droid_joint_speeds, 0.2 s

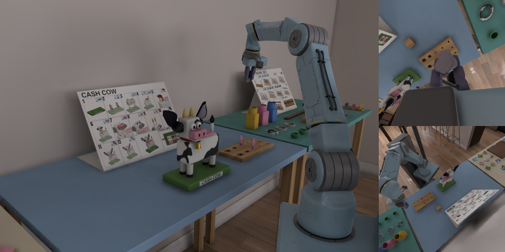R joints 69 28 18 64 -35 90 -32, 372 -505 300, 14 -19 -97, -73 -68 3, 18. Torso joints 404. Base. Camera 191 893 461, 29 -92 -27, -95 -31 2

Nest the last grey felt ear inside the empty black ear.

[-0.15, -0.63, 0.24, 1.00, -0.10, -0.59, 0.59, 0.85, 0.002, 0.000, 0.000, 0.00]
